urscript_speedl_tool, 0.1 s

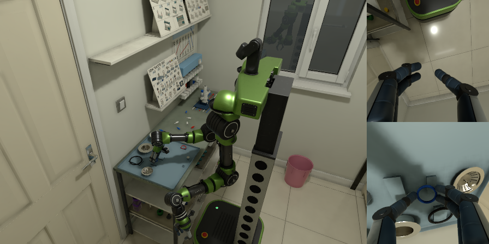R -198 1160 1257, -27 96 -5, -39 -16 -91, 34, tips 0 -29 145, 12 22 146, -12 22 147. L -1 1217 732, 0 100 0, 68 0 -73, 26, tips 0 22 146, 12 -21 146, -12 -21 146. Base. Camera 1980, 0 56 83, 100 0 0

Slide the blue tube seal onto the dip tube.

speedl(in_tool([-0.074, -0.187, -0.140, -0.46, -0.91, 1.11]), a=5) # right
rq_move(217) # right
set_thumb([0.000, 0.000, 0.000]) # right
set_index([0.000, 0.000, 0.000]) # right
set_middle([0.000, 0.000, 0.000]) # right
speedl(in_tool([0.000, 0.000, 0.000, 0.00, 0.00, 0.00]), a=5) # left
rq_move(202) # left
set_thumb([0.000, 0.000, 0.000]) # left
set_index([0.000, 0.000, 0.000]) # left
set_middle([0.000, 0.000, 0.000]) # left
set_base([0.000, 0.000, 0.00])
